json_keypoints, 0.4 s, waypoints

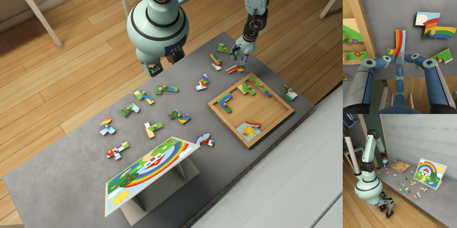R 337 172 63, 0 0 -100, -82 57 0, 26, tips 0 -21 147, 18 11 146, -18 10 147. Base. Camera 679 -517 932, -34 25 -91, 63 78 -2
{"arm": {"points": [337.0, 172.4, 183.0, 355.6, 159.2, 63.0, 318.0, 185.4, 63.0], "thumb": [0.0, -20.9, 146.8], "index": [18.0, 10.6, 146.3], "middle": [-18.1, 10.5, 146.7]}, "base": [0.0, 0.0, 0.000]}

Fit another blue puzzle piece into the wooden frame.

{"arm": {"points": [337.5, 172.9, 147.5, 356.8, 161.5, 27.4, 318.2, 186.0, 27.6], "thumb": [0.0, -20.8, 146.7], "index": [18.1, 10.7, 146.2], "middle": [-18.3, 10.0, 147.0]}, "base": [0.0, -0.2, 0.000]}
